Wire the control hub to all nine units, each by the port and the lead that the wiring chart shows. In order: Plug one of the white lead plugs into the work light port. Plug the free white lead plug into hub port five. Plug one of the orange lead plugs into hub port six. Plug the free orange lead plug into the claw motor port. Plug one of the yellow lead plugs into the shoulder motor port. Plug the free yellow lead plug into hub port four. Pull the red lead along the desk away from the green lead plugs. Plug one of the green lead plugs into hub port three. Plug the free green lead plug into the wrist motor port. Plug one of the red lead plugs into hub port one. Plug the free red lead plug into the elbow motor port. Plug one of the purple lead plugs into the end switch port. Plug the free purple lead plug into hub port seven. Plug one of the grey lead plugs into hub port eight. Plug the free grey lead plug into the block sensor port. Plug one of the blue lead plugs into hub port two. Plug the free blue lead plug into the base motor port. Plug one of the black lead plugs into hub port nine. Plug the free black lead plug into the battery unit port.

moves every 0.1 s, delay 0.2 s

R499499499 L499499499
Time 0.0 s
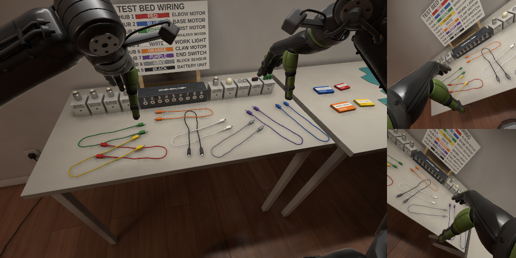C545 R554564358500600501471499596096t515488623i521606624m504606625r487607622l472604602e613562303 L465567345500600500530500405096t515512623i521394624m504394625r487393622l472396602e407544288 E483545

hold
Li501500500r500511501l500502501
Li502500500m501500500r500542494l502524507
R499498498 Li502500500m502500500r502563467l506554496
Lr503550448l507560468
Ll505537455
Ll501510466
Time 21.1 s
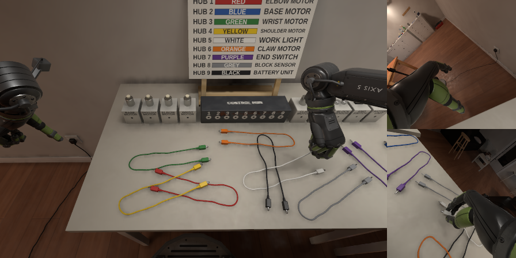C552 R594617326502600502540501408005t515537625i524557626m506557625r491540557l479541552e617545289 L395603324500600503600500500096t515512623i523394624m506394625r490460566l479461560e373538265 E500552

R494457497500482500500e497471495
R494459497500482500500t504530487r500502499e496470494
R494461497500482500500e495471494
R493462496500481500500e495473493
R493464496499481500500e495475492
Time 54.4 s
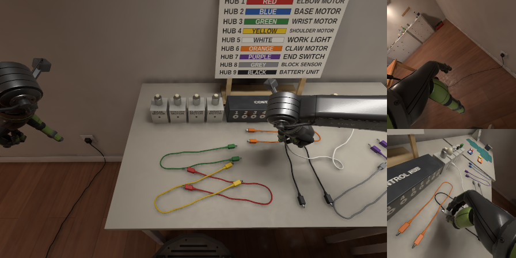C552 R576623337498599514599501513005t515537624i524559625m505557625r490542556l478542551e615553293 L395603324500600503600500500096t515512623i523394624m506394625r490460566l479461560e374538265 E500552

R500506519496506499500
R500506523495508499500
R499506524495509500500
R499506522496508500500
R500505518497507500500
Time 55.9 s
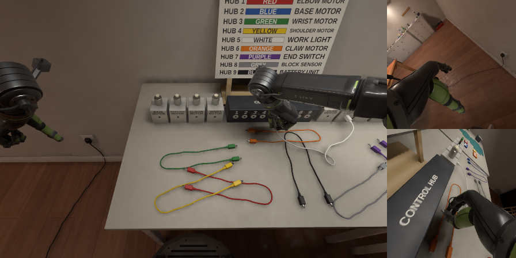C552 R575629357500600502600500494005t515537624i524559625m505557625r490542556l478542551e599557305 L395603324500600503600500500096t515512623i523394624m506394625r490460566l479461560e374538265 E500552

R501499507
R501499505
R501499503
R501499502
R500499501
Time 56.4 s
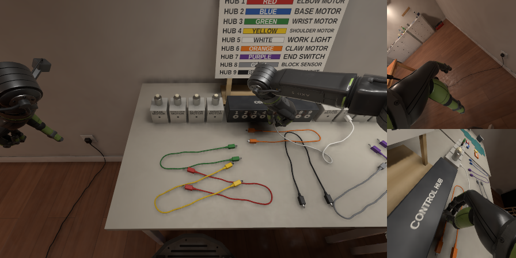C552 R575629361499600502600501494005t515537624i524559625m505557625r490542556l478542551e598557306 L395603324500600503600500500096t515512623i523394624m506394625r490460566l479461560e374538265 E500552

R500499501
R501499501
R500499502
R500499502
hold
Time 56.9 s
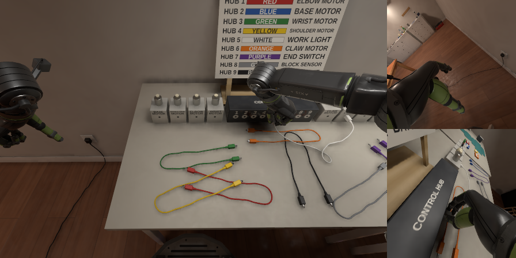C552 R575629362499600502600501494005t515537624i524559625m505557625r490542556l478542551e597558307 L395603324500600503600500500096t515512623i523394624m506394625r490460566l479461560e374538265 E500552

hold
R500498502500502500500
R499498504499504500500
R498498504
R499498505500502500500
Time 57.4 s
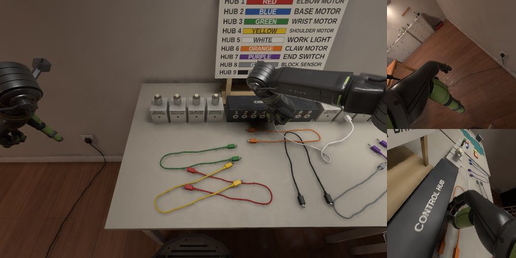C552 R575629362500600501600501491005t514537624i524559625m505557625r490542556l478542551e595558308 L395603324500600503600500500096t515512623i523394624m506394625r490460566l479461560e374538265 E500552

R499498506
R499498506
R500498507
R500499508
R499499508
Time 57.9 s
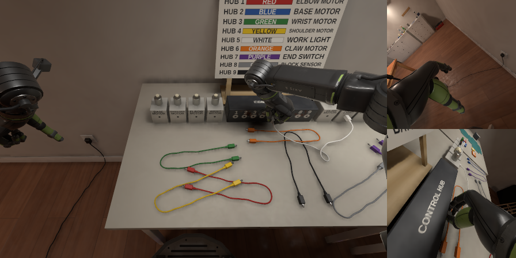C552 R575629364500600500599500489005t513538624i523559625m505557625r490542556l478542551e593558309 L395603324500600504600500500096t515512623i523394624m506394625r490460566l479461560e374538266 E500552

R499498507
R499498506
hold
hold
hold
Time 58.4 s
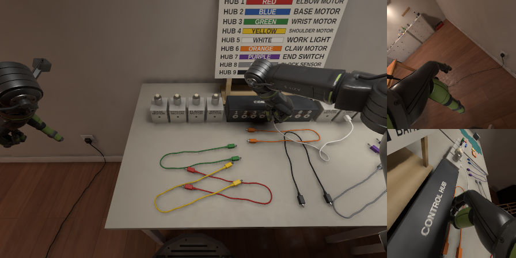C552 R575629365500600500599500488005t512538624i523559625m505558626r490542556l478542551e592559310 L395603324500600504600500500096t515512623i523394624m506394625r490460566l479461560e374538266 E500552

R499498502502498501500
R499498499503497501500
R500498497502496500500
R500498496501497500500
hold
hold
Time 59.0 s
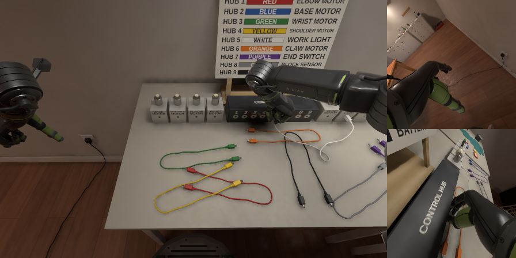C552 R575629364500600502600500493005t514538624i524559625m505558625r490542556l478542551e595558308 L395603324500600503600500500096t515512623i523394624m506394625r490460566l479461560e373538265 E500552

R500498499t504526488r500501499
R500498500t503519492i498490496m500491495r500500501l500500501
Rt501503498i499499499m501501498r500499504l501498503
Rt501492500i500505500m501507500r500499506l501498507
Rt500490501i500505500m501508501r500499505
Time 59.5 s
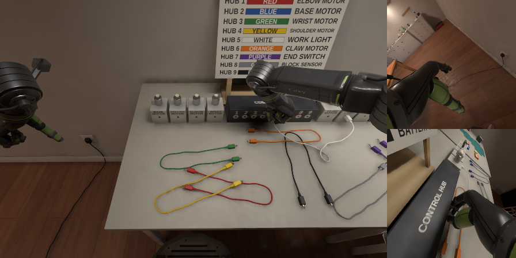C552 R575629363500600502600500493007t515537624i524560625m505558625r490542558l478541552e595558307 L395603324500600503600500500096t515512623i523394624m506394625r490460566l479461560e373538265 E500552

R500496499t500490501i500505500m501507501r500500502
R501491499500499500500t500496501i500502500m500503500r500500502l500500502
R501487499m500500499r500500502
R499485496500495500500t500501500m500499500
R496486493500489500500r500500502
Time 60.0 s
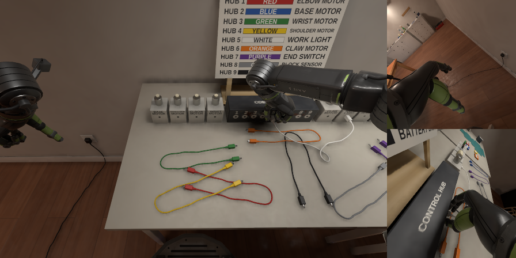C552 R575625364500600502600500494023t515528625i524566625m506566625r490541564l479539559e596556307 L395603324500600503600500500096t515512623i523394624m506394625r490460566l479461560e374538265 E500552

R494489491500482500500
R492493488500475500500r500499501
R490495486500470500500r500499501
R489497486500466501500
R490498486500465501500
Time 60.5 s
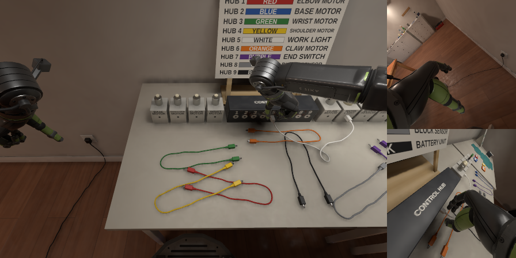C552 R571620358499600502595500532022t515528625i524566625m507566625r490540566l479539559e604551302 L395603324500600503600500500096t515512623i523394624m506394625r490460566l479461560e374538265 E500552

R490499486501465501500
R490500487501464500500
R490501487500464500500
R490502487500467501500e519496479
R491503487500470501500
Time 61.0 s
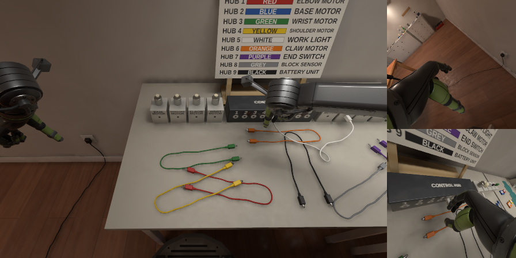C552 R565620352498600502558500581022t515528624i524566625m507566625r490540566l479539559e616550291 L395603324500600503600500500096t515512623i523394624m506394625r490460566l479461560e374538265 E500552

R491504489500473501500
R493507490500477501500
R495509491500483501500
R496511493500488501500
R497511496501493500500
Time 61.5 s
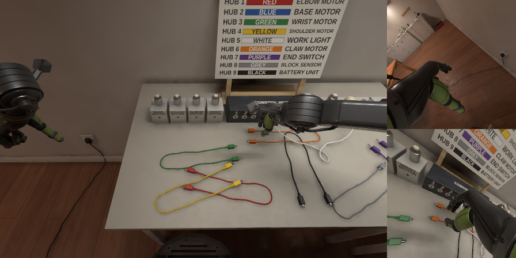C552 R560624346497600500510500599022t515528624i524566625m507566625r490540566l479539559e622551283 L395604324500600503600500500096t515512623i523394624m506394625r490460566l479461560e374538265 E500552

R499509498
R500505499
hold
hold
hold
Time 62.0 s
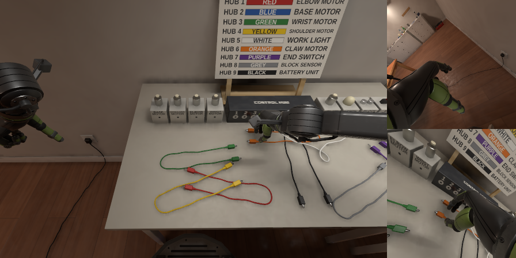C552 R559629345497600501502499600022t515528624i524566625m507566625r490540566l479539559e622552283 L395604324500600503600500500096t515512623i523394624m506394625r490460566l479461560e374538265 E500552

R493502499
R486506499
R484510500500500501500
R486513500
R491513499
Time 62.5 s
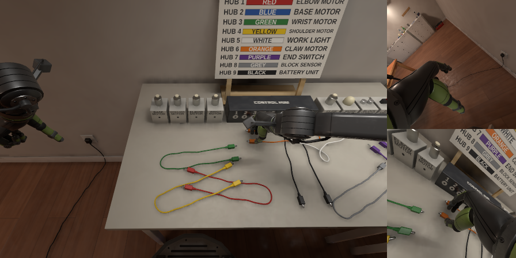C552 R554632345496600500502500600022t515528624i524566625m507566625r490540566l479539559e619554287 L395604324500600503600500500096t515512623i523394624m506394625r490460566l479461560e374538265 E500552

R498511498500500500500
R504506499
R507501499
R509499499
R509499499
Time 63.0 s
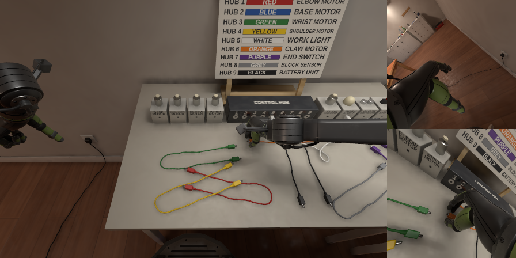C552 R553636345496600500502500600022t515528624i524566625m507565625r490540566l479539559e618557289 L395604324500600503600500500096t515512623i523394624m506394625r490460566l479461560e374538265 E500552

R508499499
R506500499
R504500499
hold
hold
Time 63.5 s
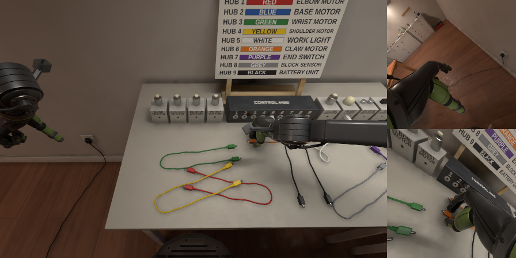C552 R557636345496600500502500600022t515528624i524566625m507565625r490540566l479539559e620557286 L395604324500600503600500500096t515512623i523394624m506394625r490460566l479461560e374538265 E500552

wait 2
Rt500505500i500495500m500495500
R501500498
Rt500505500i500495500m500495500
Rt500505500i500495500m500495500
Rt500505500i500495500m500495500
Rt500504500i500494500m500495500
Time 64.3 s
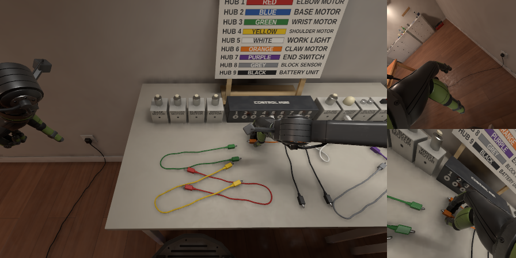C552 R557636345496600500502500600012t515533625i524560625m507560625r490540566l479539559e620557286 L395604324500600503600500500096t515512623i523394624m506394625r490460566l479461560e374538265 E500552

Rt500507498i499497499m499498499
Rt502518493i498493497m499494496r500500497l500500498
Rt503528488i497489495m499490494
Rt504528487i498486494m499488494r500500497l501500497
Rt503528488i498485494m499487494r500500497
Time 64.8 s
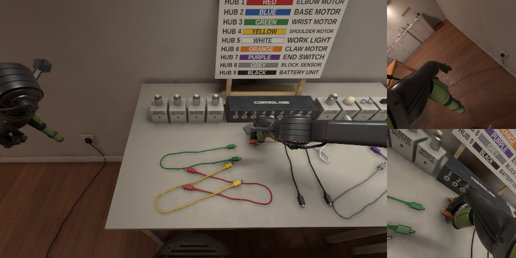C552 R557636345496600500502500600007t515536624i523558626m506557625r490540565l479539558e620557286 L395604324500600503600500500096t515512623i523394624m506394625r490460566l479461560e374538265 E500552

R501499499r500500497l501501498
R503494499r500500497l500500498
R505488499r500500497l500500498
R507482499e506489493
R509477499500501501500r500501497l500501498e507486489 Le500501500
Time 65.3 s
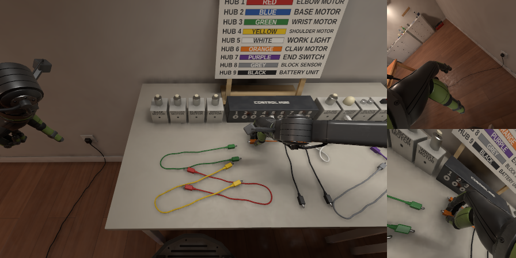C552 R558635345496600500502500600005t514537624i525558626m505557625r490540560l479540555e621556284 L395604324500600503600500500096t515512623i523394624m506394625r490460566l479461560e374538265 E500552

R512471498500502503500
R515466498500504506500
R517461498500506508500r499501499l500501499
R519457497501507510500
R520454497501507511500
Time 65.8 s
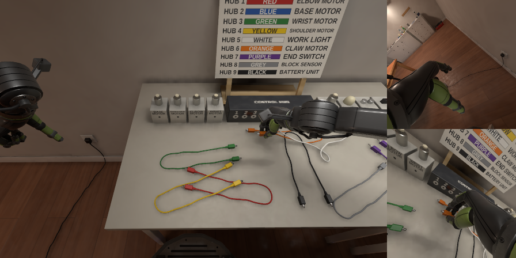C552 R564620344489599501507500600005t514537624i525558626m505557625r490541557l479541552e628549273 L395603324500600503600500500096t515512623i523394624m506394625r490460566l479461560e374538265 E500552

R521452497501508512500r500502499
R520451497502510513500
R518451497503510514500
R517451497504510515500
R516451497504511515500
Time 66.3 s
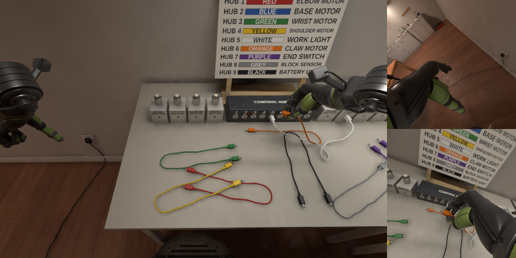C552 R574594343468594508523500597005t514537624i525558626m505557625r490543556l478542551e634549255 L395603324500600503600500500096t515512623i523394624m506394625r490460566l479461560e373538265 E500552

R514450496505511515500
R513450496506511515500
R512450497507511515500
R510450497507511514500
R510450497508511514500
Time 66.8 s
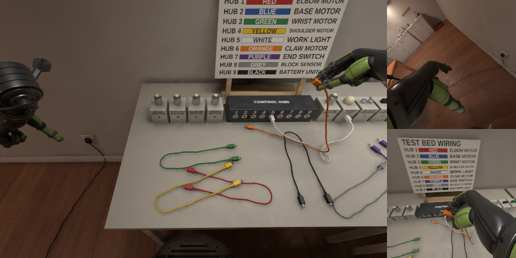C552 R581566342445580526542500591005t514537624i525558626m505557625r490543556l478542551e636551244 L395603324500600503600500500096t515512623i523394624m506394625r490460566l479461560e373538265 E500552

R510450497508511514500
R510450497508510513500
R509450497509510512500
R509451497510510512500
R509450496510510511500
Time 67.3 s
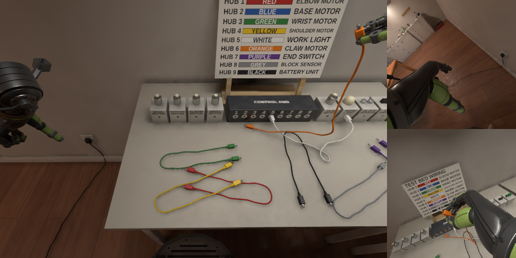C552 R586538342435558549560500580005t514537624i525558626m505557625r490543556l478542551e636551242 L395603324500600503600500500096t515512623i523394624m506394625r490460566l479461560e373538265 E500552

R509450497509509510500
R508450497509509509500
R508451497508508508500e497486510
R508451498508507507500e497483510
R507452498506505504500e496480511
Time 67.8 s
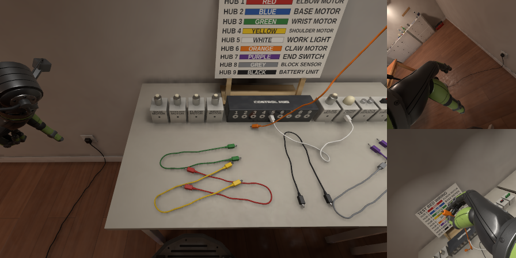C552 R591510341436535569573500568005t514537624i525558626m505557625r490543556l478542551e635546246 L395603324500600503600500500096t515512623i523394624m506394625r490460566l479461560e373538265 E500552

R506457498503503502500
R504460499502502501500
R503464499
R502468499
R502471499
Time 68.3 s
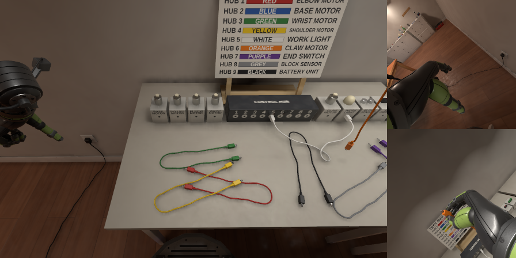C552 R595486341439526575578500563005t514537624i525558626m505557625r490543556l478542551e632534253 L395603324500600503600500500096t515512623i523394624m506394625r490460566l479461560e373538265 E500552

R501475499
R501480499
R500484499
R500488499
R500494499
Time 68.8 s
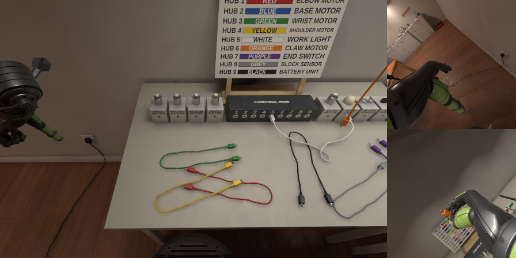C552 R596472341439526575578500563005t514537624i525558626m505557625r490543556l478542551e628526257 L395603324500600503600500500096t515512623i523394624m506394625r490460566l479461560e373538265 E500552

hold
R500499499
hold
hold
hold
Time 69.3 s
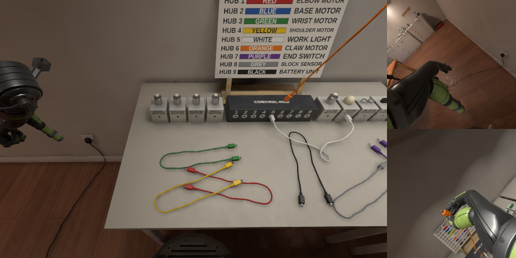C552 R596470341439526575578500563005t514537624i525558626m505557625r490543556l478542551e628525258 L395603324500600503600500500096t515512623i523394624m506394625r490460566l479461560e373538265 E500552

hold
hold
hold
hold
hold
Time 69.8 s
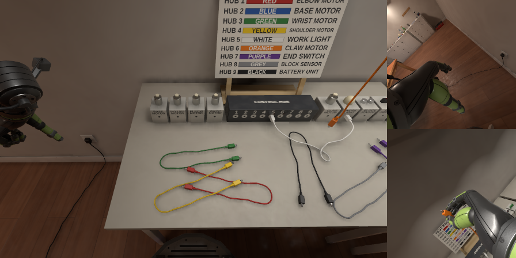C552 R596470341439526575578500563005t514537624i525558626m505557625r490543556l478542551e628525258 L395603324500600503600500500096t515512623i523394624m506394625r490460566l479461560e373538265 E500552

hold
hold
hold
hold
hold
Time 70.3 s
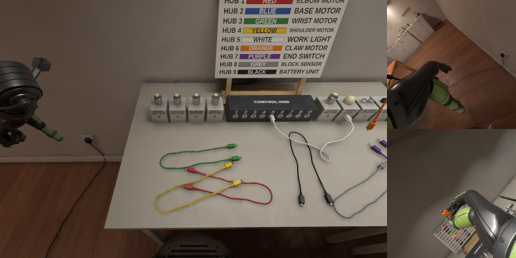C552 R596470341439526575578500563005t514537624i525558626m505557625r490543556l478542551e628525258 L395603324500600503600500500096t515512623i523394624m506394625r490460566l479461560e373538265 E500552

hold
hold
hold
hold
hold
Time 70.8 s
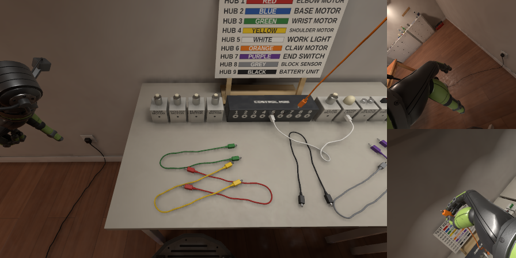C552 R596470341439526575578500563005t514537624i525558626m505557625r490543556l478542551e628525258 L395603324500600503600500500096t515512623i523394624m506394625r490460566l479461560e373538265 E500552

hold
hold
hold
hold
hold
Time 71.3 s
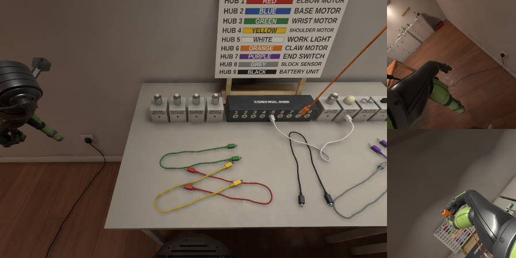C552 R596470341439526575578500563005t514537624i525558626m505557625r490543556l478542551e628525258 L395603324500600503600500500096t515512623i523394624m506394625r490460566l479461560e373538265 E500552

hold
hold
hold
hold
hold
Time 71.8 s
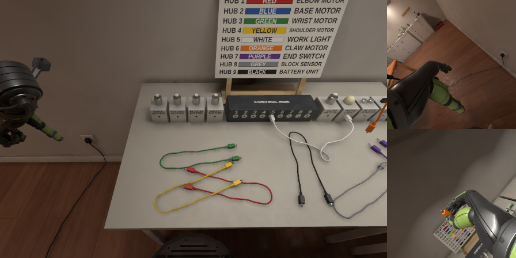C552 R596470341439526575578500563005t514537624i525558626m505557625r490543556l478542551e628525258 L395603324500600503600500500096t515512623i523394624m506394625r490460566l479461560e373538265 E500552

hold
hold
hold
hold
hold
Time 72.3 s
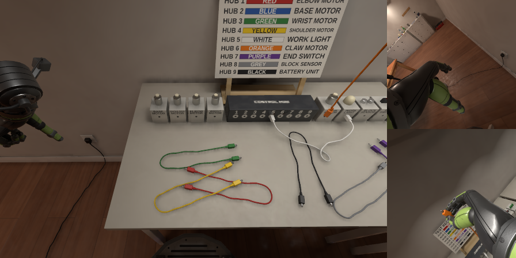C552 R596470341439526575578500563005t514537624i525558626m505557625r490543556l478542551e628525258 L395603324500600503600500500096t515512623i523394624m506394625r490460566l479461560e373538265 E500552

hold
hold
hold
hold
hold
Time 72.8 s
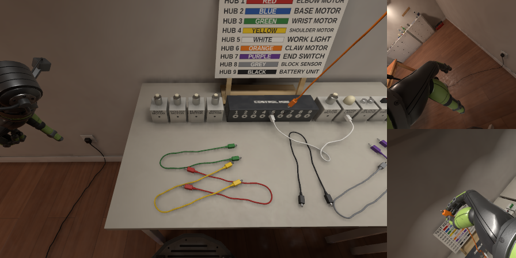C552 R596470341439526575578500563005t514537624i525558626m505557625r490543556l478542551e628525258 L395603324500600503600500500096t515512623i523394624m506394625r490460566l479461560e373538265 E500552

hold
hold
hold
hold
hold
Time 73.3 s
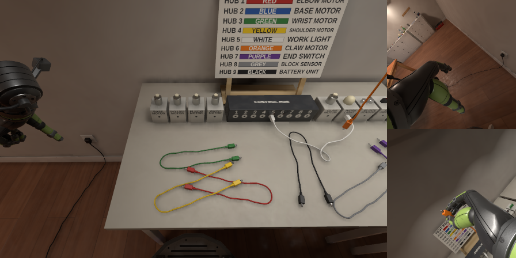C552 R596470341439526575578500563005t514537624i525558626m505557625r490543556l478542551e628525258 L395603324500600503600500500096t515512623i523394624m506394625r490460566l479461560e373538265 E500552

hold
hold
hold
hold
hold
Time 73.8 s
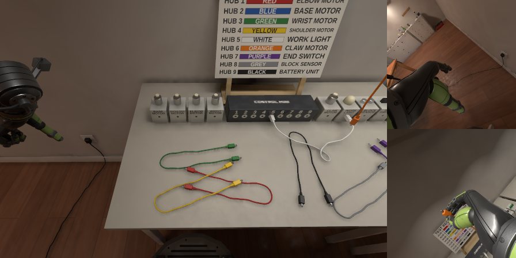C552 R596470341439526575578500563005t514537624i525558626m505557625r490543556l478542551e628525258 L395603324500600503600500500096t515512623i523394624m506394625r490460566l479461560e373538265 E500552

hold
hold
hold
hold
hold
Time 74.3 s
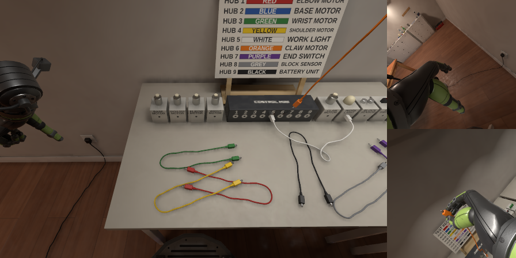C552 R596470341439526575578500563005t514537624i525558626m505557625r490543556l478542551e628525258 L395603324500600503600500500096t515512623i523394624m506394625r490460566l479461560e373538265 E500552

hold
hold
hold
hold
hold
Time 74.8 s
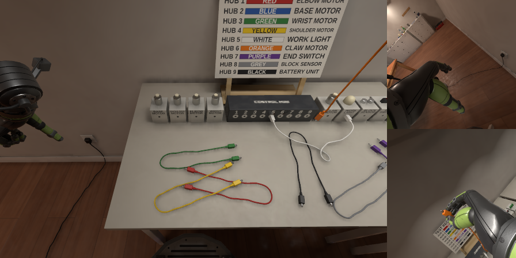C552 R596470341439526575578500563005t514537624i525558626m505557625r490543556l478542551e628525258 L395603324500600503600500500096t515512623i523394624m506394625r490460566l479461560e373538265 E500552

hold
hold
hold
hold
hold
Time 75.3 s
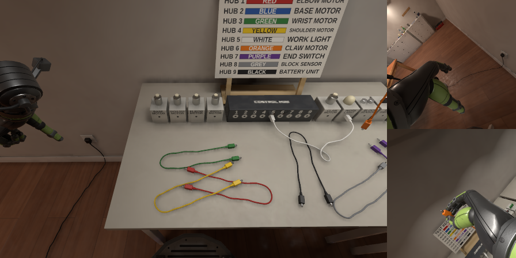C552 R596470341439526575578500563005t514537624i525558626m505557625r490543556l478542551e628525258 L395603324500600503600500500096t515512623i523394624m506394625r490460566l479461560e373538265 E500552

hold
R505501496
R510503494
R516505491
R520507489
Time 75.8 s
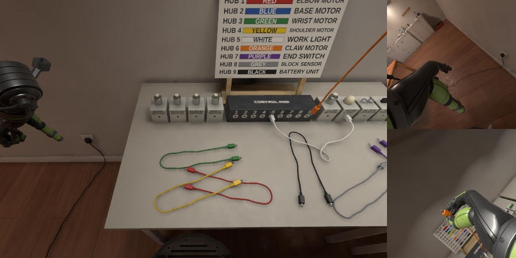C552 R598471340440526575578500563005t514537624i525558626m505557625r490543556l478542551e629526257 L395603324500600503600500500096t515512623i523394624m506394625r490460566l479461560e373538265 E500552

R524508487
R529510486
R534512483
R538514481
R541514480
